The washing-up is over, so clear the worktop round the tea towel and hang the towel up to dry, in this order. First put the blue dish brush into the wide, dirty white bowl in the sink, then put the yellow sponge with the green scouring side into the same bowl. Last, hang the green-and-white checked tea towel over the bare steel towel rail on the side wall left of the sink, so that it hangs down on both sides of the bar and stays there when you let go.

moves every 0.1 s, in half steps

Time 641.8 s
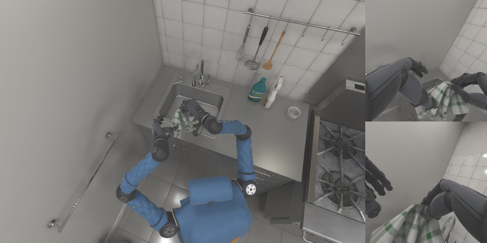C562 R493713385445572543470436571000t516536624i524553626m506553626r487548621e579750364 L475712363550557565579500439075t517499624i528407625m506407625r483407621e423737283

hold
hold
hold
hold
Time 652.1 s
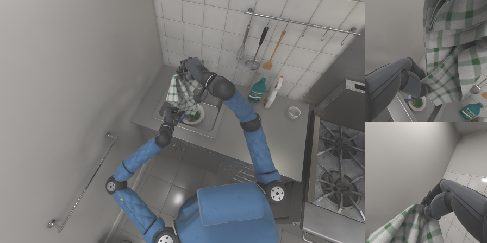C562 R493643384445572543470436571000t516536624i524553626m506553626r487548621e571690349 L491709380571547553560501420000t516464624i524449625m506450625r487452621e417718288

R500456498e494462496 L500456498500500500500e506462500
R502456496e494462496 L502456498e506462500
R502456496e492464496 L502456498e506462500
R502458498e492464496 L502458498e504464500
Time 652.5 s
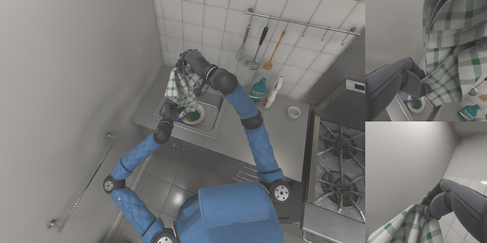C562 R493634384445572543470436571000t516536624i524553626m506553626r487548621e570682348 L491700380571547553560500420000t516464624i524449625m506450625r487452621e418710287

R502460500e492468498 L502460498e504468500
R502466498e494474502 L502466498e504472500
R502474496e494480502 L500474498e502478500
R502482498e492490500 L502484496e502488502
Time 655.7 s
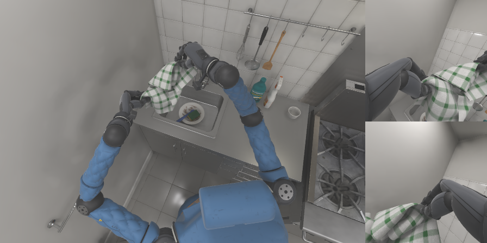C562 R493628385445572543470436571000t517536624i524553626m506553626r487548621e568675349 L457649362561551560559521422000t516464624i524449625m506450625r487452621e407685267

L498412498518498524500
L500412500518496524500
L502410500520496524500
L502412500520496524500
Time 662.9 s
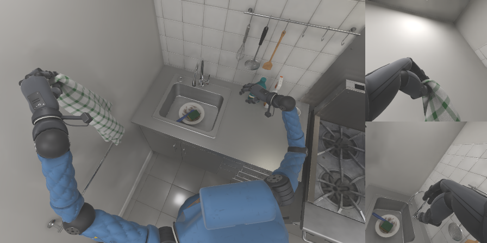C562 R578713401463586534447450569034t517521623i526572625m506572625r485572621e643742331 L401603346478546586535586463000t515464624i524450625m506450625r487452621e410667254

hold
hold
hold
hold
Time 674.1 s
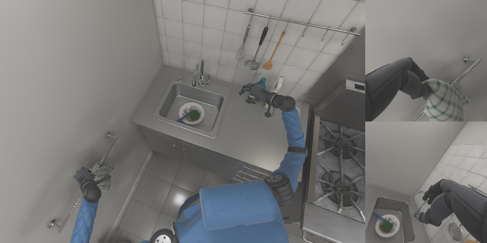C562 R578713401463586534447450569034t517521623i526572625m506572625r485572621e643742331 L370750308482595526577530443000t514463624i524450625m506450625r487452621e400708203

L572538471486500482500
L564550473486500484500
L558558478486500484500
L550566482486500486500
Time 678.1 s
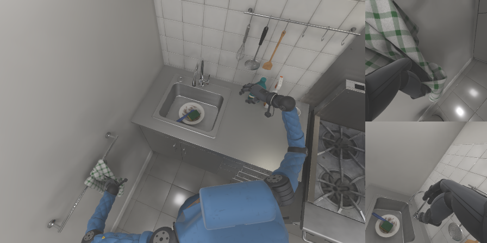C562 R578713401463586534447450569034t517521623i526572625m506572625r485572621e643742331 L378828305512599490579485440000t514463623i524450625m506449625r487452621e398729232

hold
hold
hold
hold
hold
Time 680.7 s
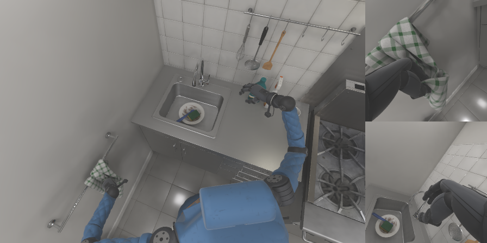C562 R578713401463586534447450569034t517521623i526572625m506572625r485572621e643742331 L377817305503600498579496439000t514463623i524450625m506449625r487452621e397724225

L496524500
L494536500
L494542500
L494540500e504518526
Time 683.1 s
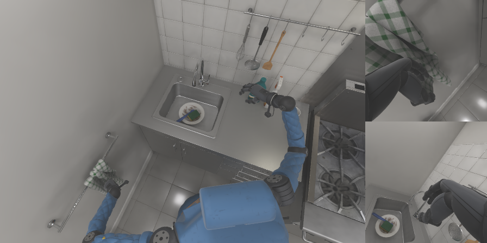C562 R578713401463586534447450569034t517521623i526572625m506572625r485572621e643742331 L375829306503600498579496439044t517483623i526423624m506423625r485422621e398730231

hold
hold
hold
hold
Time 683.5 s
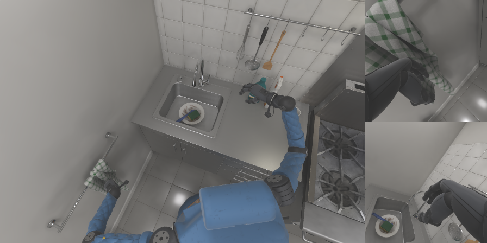C562 R578713401463586534447450569034t517521623i526572625m506572625r485572621e643742331 L375829306503600498579496439044t517483623i526423624m506423625r485422621e398730231

hold
hold
hold
hold
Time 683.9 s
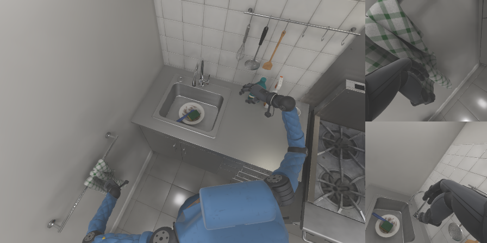C562 R578713401463586534447450569034t517521623i526572625m506572625r485572621e643742331 L375829306503600498579496439044t517483623i526423624m506423625r485422621e398730231

hold
hold
hold
hold
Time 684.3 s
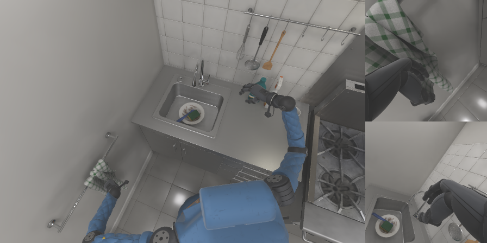C562 R578713401463586534447450569034t517521623i526572625m506572625r485572621e643742331 L375829306503600498579496439044t517483623i526423624m506423625r485422621e398730231

hold
hold
hold
hold
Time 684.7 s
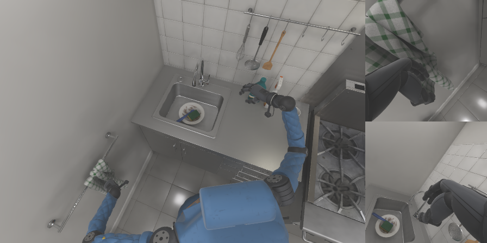C562 R578713401463586534447450569034t517521623i526572625m506572625r485572621e643742331 L375829306503600498579496439044t517483623i526423624m506423625r485422621e398730231

hold
hold
hold
hold
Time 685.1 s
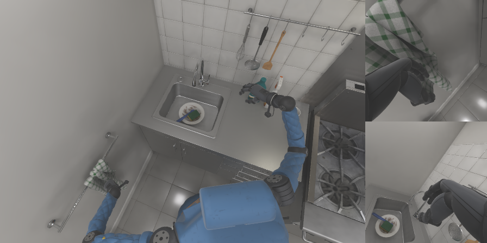C562 R578713401463586534447450569034t517521623i526572625m506572625r485572621e643742331 L375829306503600498579496439044t517483623i526423624m506423625r485422621e398730231

hold
hold
hold
hold
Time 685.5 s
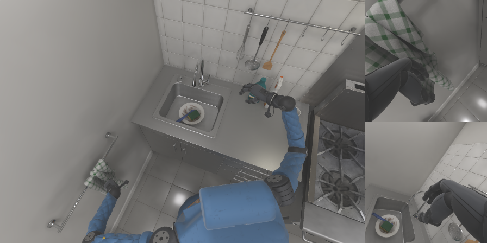C562 R578713401463586534447450569034t517521623i526572625m506572625r485572621e643742331 L375829306503600498579496439044t517483623i526423624m506423625r485422621e398730231

hold
hold
hold
hold
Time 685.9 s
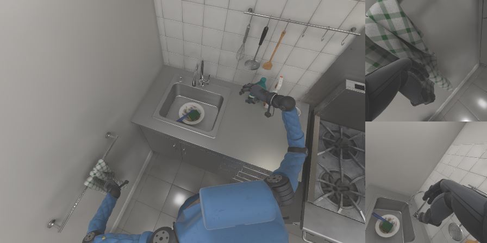C562 R578713401463586534447450569034t517521623i526572625m506572625r485572621e643742331 L375829306503600498579496439044t517483623i526423624m506423625r485422621e398730231

hold
hold
hold
hold
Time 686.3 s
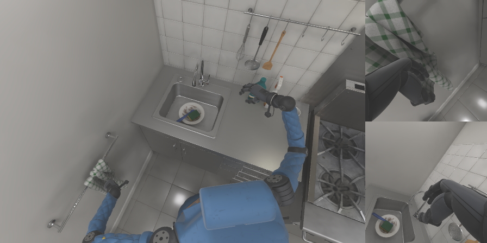C562 R578713401463586534447450569034t517521623i526572625m506572625r485572621e643742331 L375829306503600498579496439044t517483623i526423624m506423625r485422621e398730231

hold
L512492496
L526484492498500498500
L544472490496500496500
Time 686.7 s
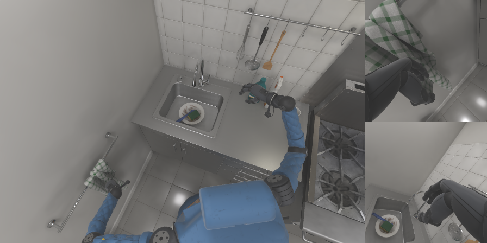C562 R578713401463586534447450569034t517521623i526572625m506572625r485572621e643742331 L379827305504600497579495440044t517483623i526423624m506423625r485422621e398729230

L558462488494500494500
L566460487494500494500
L568460485494500494500
L568460485494500492500
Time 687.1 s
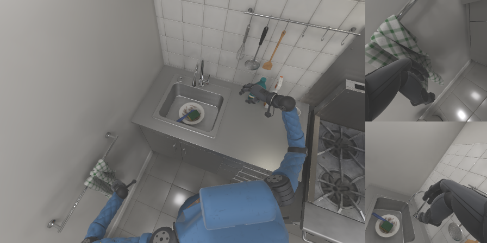C562 R578713401463586534447450569034t517521623i526572625m506572625r485572621e643742331 L393818302508599493579489440044t517483623i526423624m506423625r485422621e397725226

L564462485494500492500
L550470490496500494500
L532480492498500496500
L516490496
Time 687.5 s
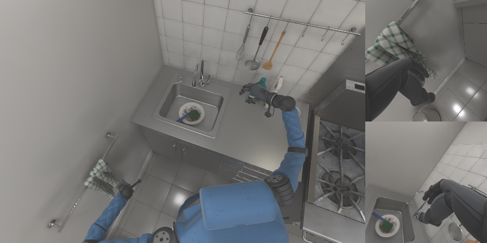C562 R578713401463586534447450569034t517521623i526572625m506572625r485572621e643742331 L403813300512599490579485440044t517483623i526423624m506423625r485422621e396723224

hold
hold
hold
hold
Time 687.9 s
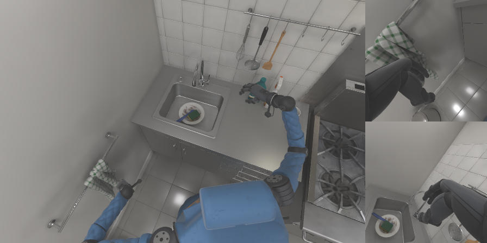C562 R578713401463586534447450569034t517521623i526572625m506572625r485572621e643742331 L403813300512599490579485440044t517483623i526423624m506423625r485422621e396723224

hold
hold
hold
hold
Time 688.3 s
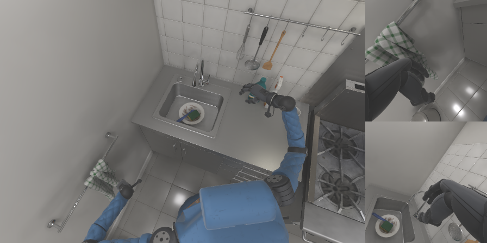C562 R578713401463586534447450569034t517521623i526572625m506572625r485572621e643742331 L403813300512599490579485440044t517483623i526423624m506423625r485422621e396723224

hold
hold
hold
hold
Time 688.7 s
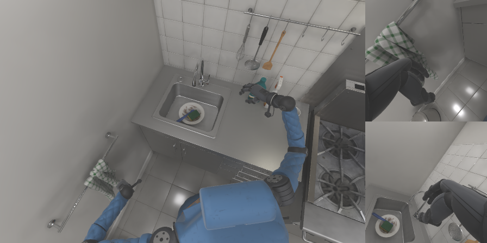C562 R578713401463586534447450569034t517521623i526572625m506572625r485572621e643742331 L403813300512599490579485440044t517483623i526423624m506423625r485422621e396723224

done
